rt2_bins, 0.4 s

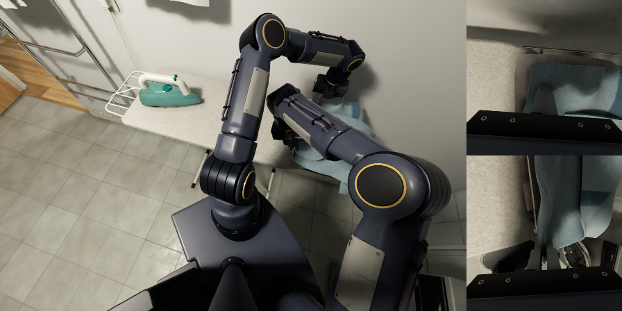R 344 246 996, 29 -28 -91, 65 -65 40, 8. L 575 378 974, 6 5 -100, 70 -71 1, 0. Camera 2 58 1585, 20 39 -90, 89 -46 0

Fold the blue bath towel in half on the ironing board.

0 128 128 128 128 128 128 241 128 128 126 128 128 128 254
